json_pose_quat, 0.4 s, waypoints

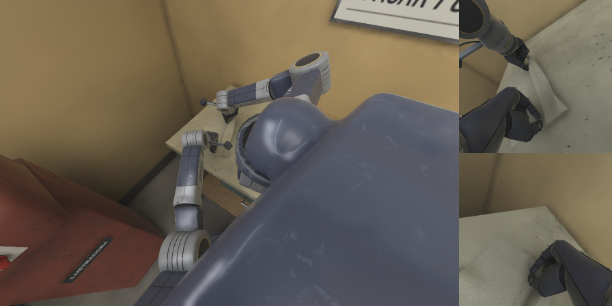R 419 -571 875, 0 0 -100, 38 -93 0, 0, tips 15 38 123, 17 53 124, 7 44 71, -10 40 63, -21 39 57. L 360 -371 876, 0 -1 -100, -38 92 -1, 0, tips 15 -39 124, 16 -57 125, 6 -44 71, -9 -41 63, -21 -40 57. Camera 71 -62 1463, 31 -47 -83, -84 -55 0
{"right": {"position": [0.419, -0.571, 0.875], "rotation": [0.000, 0.981, 0.194, 0.001], "gripper": 0.000, "thumb": [0.015, 0.038, 0.123], "index": [0.017, 0.053, 0.124], "middle": [0.007, 0.044, 0.071], "ring": [-0.010, 0.040, 0.063], "little": [-0.021, 0.039, 0.057]}, "left": {"position": [0.360, -0.371, 0.876], "rotation": [0.002, 0.196, -0.981, 0.005], "gripper": 0.000, "thumb": [0.015, -0.039, 0.124], "index": [0.016, -0.057, 0.125], "middle": [0.006, -0.044, 0.071], "ring": [-0.009, -0.041, 0.063], "little": [-0.021, -0.040, 0.057]}}

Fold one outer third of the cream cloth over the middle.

{"right": {"position": [0.422, -0.571, 0.883], "rotation": [0.003, 0.981, 0.194, -0.007], "thumb": [0.015, 0.034, 0.123], "index": [0.016, 0.059, 0.125], "middle": [0.007, 0.044, 0.070], "ring": [-0.010, 0.041, 0.062], "little": [-0.021, 0.040, 0.057]}, "left": {"position": [0.361, -0.371, 0.881], "rotation": [-0.002, 0.196, -0.981, 0.002], "thumb": [0.015, -0.035, 0.124], "index": [0.015, -0.060, 0.125], "middle": [0.006, -0.044, 0.072], "ring": [-0.009, -0.041, 0.065], "little": [-0.021, -0.039, 0.058]}}
